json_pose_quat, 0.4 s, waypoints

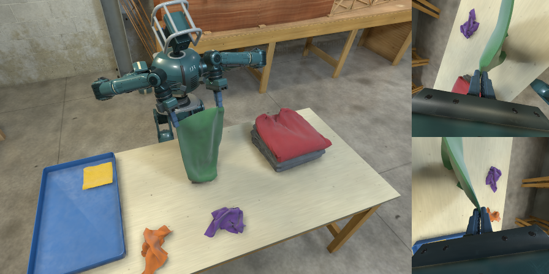R 526 -141 1236, 36 18 -92, 88 25 39, 4. L 460 84 1236, 40 3 -92, -88 -26 -39, 5. Base. Camera 1317 -288 1938, -67 24 -70, 34 94 0
{"right": {"position": [0.526, -0.141, 1.236], "rotation": [0.091, 0.583, 0.786, 0.184], "gripper": 0.004}, "left": {"position": [0.460, 0.084, 1.236], "rotation": [0.134, -0.778, 0.594, -0.154], "gripper": 0.005}, "base": [0.000, 0.000, 0.000]}

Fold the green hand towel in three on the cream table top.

{"right": {"position": [0.544, -0.162, 1.272], "rotation": [0.128, 0.639, 0.731, 0.204], "gripper": 0.007}, "left": {"position": [0.515, 0.075, 1.273], "rotation": [0.152, -0.719, 0.652, -0.190], "gripper": 0.007}}
